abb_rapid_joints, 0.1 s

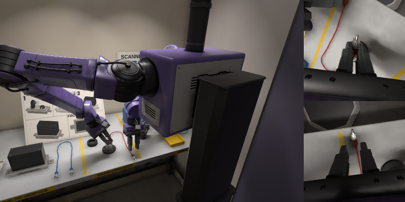R joints 95 -14 51 97 90 48 -87, 251 119 59, -18 10 -98, 10 99 8, 26. L joints 117 66 20 125 96 36 -147, 324 222 87, -8 -44 -89, -19 89 -42, 12. Torso joints 838. Base. Camera -374 448 627, 76 -51 -41, -54 -84 5
T_ROB_R: MoveAbsJ [94.9,-14.3,51.3,96.8,89.9,48.5,-86.7], vmax, fine, tool0;
T_ROB_R: g_MoveTo 26.4;
T_ROB_L: MoveAbsJ [117.5,65.7,19.7,124.9,95.9,36.4,-147.0], vmax, fine, tool0;
T_ROB_L: g_MoveTo 12.3;
Set_torso [837.7];
Set_base [0.0,0.0,0.0];

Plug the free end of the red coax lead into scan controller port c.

T_ROB_R: MoveAbsJ [90.0,-14.6,50.3,93.7,86.2,49.0,-88.1], vmax, fine, tool0;
T_ROB_L: MoveAbsJ [117.2,65.6,19.8,124.8,96.0,36.3,-147.0], vmax, fine, tool0;
T_ROB_L: g_MoveTo 0.0;
Set_torso [838.8];
Set_base [-0.1,0.0,0.0];
